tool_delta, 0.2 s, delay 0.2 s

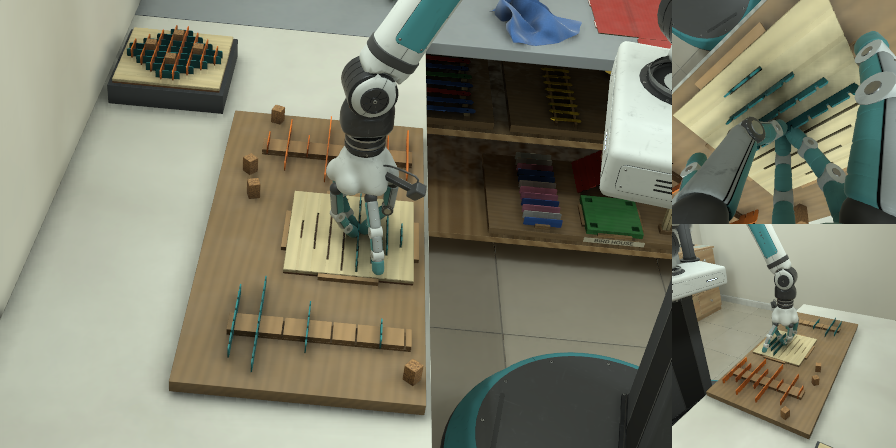R 111 1018 1264, 3 100 1, -100 3 6, 2, tips 0 -8 146, 99 -33 139, 7 7 147, -6 7 147, -99 -32 139. Camera 1068, 5 63 78, 100 -7 0

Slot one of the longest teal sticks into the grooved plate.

R500500500500500500504t500498500i501500500m502502500r498502500l500500500
